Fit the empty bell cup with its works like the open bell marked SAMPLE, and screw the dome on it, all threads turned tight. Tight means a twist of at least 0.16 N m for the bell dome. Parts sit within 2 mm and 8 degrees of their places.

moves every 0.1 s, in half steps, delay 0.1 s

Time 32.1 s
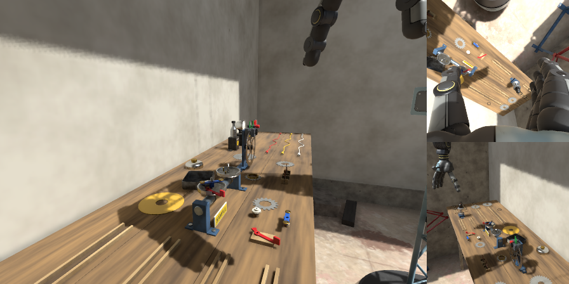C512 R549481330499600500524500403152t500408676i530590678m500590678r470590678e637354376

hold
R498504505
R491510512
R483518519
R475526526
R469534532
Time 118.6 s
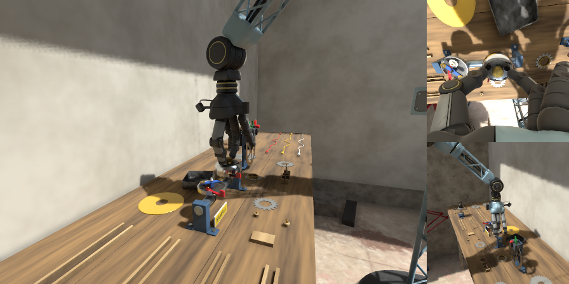C512 R508540403500600500552500585043t500466676i530619662m500532678r470621660e584399354

R500458500i500505496m500507500r500505496
R500446500
R500432500
R500426500t500499500
R499426498
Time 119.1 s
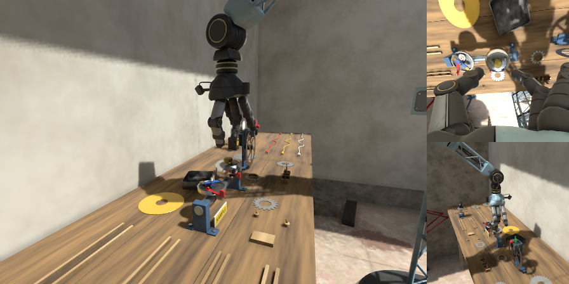C512 R508526403499600500553500585059t500458676i530624657m500540678r470624657e589392354

R498432501
R500444500
R500456500
R500470500
R500482500
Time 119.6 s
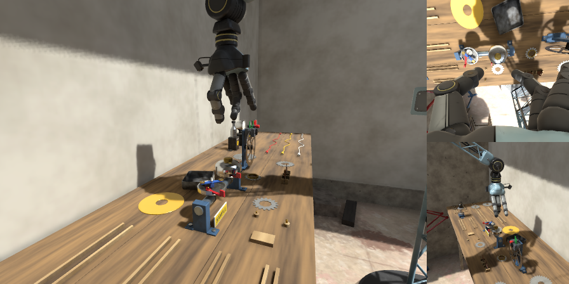C512 R508510403499600500553500585059t500458676i530625657m500540678r470625657e596385354

R500492500
hold
hold
hold
hold
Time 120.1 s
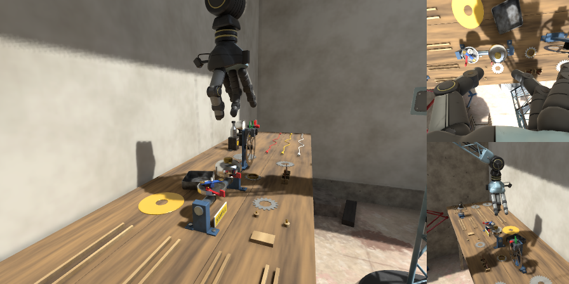C512 R508509403500600500552500585059t500458676i530625657m500540678r470625657e597384354

hold
hold
hold
hold
hold
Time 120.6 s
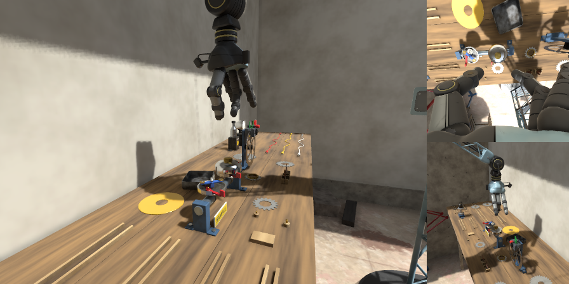C512 R508509403500600500552500585059t500458676i530625657m500540678r470625657e597384354

done
